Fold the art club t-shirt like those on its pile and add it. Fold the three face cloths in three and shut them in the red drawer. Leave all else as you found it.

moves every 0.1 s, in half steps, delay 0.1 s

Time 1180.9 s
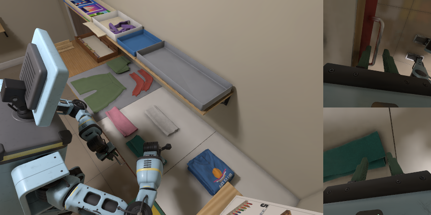C550 R500754359516598513563501422046e481688276 L430784381533594509426531440029e369732440

L502510504
L501512503
L502512504
L503510502
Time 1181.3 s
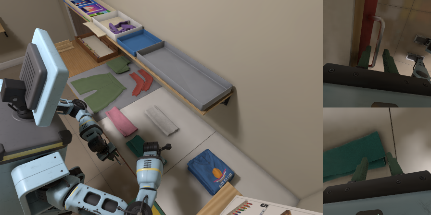C550 R500754359516598513563501422046e481688276 L431786382533594509426531440029e369732440

L503510502
L502512501
L502512501
L502510504
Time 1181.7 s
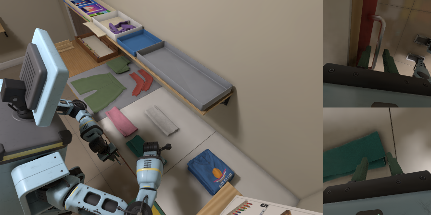C550 R500754359516598513563501422046e481688276 L431788382533594509426531440029e368733440

hold
L500502500
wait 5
L501500498
hold
